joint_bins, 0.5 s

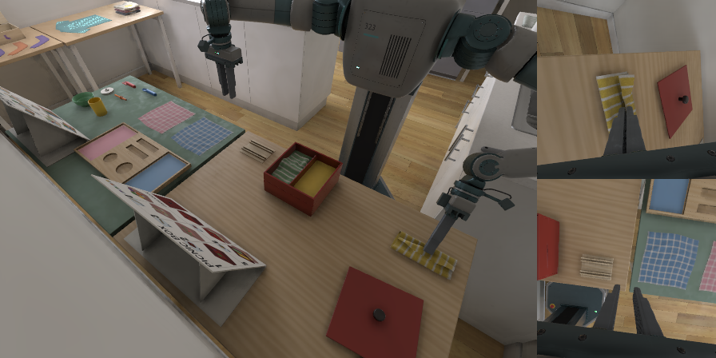R joints 86 77 -73 127 -83 101 -129, 433 -416 230, 0 0 -100, -1 -100 0, 25. L joints 51 79 -87 137 -164 59 -10, 491 379 33, 63 -2 -77, 77 -2 63, 2. Torso joints 670. Base. Camera 1027 232 722, -52 -42 -75, -60 80 -3

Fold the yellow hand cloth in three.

129 128 129 128 129 129 128 51 81 127 180 130 131 131 117 6 126 128 128 128
